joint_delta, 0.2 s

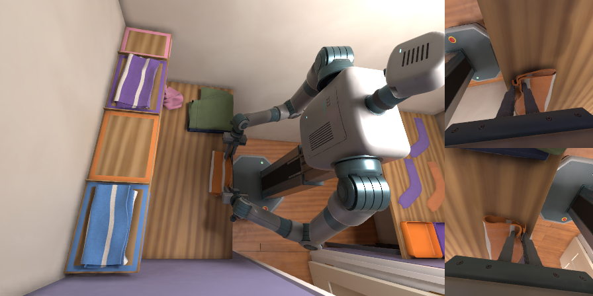R joints -13 9 -20 113 29 -83 111, 342 -50 24, 8 47 -88, -100 0 -9, 21. L joints -13 20 -16 114 40 -81 110, 346 140 24, 8 -47 -88, 100 0 9, 20. Torso joints 939. Base. Camera 584 338 1202, -16 -35 -92, -98 -1 17

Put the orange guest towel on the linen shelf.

R507499501493501499499491 L506499501493503501497493 B500500500
